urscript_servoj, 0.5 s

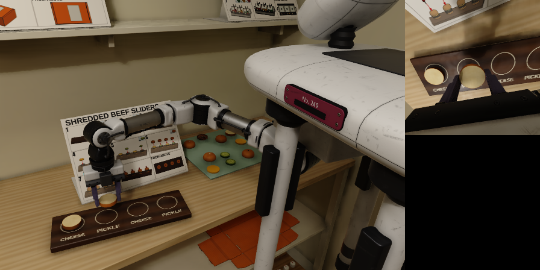R joints -23 95 -90 89 -84 90 -73, 452 522 82, -1 0 -100, 9 -100 0, 54. Torso joints 648. Base. Camera -354 518 673, 84 -32 -43, -35 -94 2
servoj([-0.4065, 1.6623, -1.5714, 1.5449, -1.4709, 1.5680, -1.2820])
rq_move(129)
set_torso([0.648])
set_base([0.000, 0.000, 0.0000])

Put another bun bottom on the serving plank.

servoj([-0.4425, 1.6478, -1.5865, 1.5120, -1.4879, 1.5508, -1.2803])
rq_move(135)
set_base([0.000, 0.000, -0.0001])
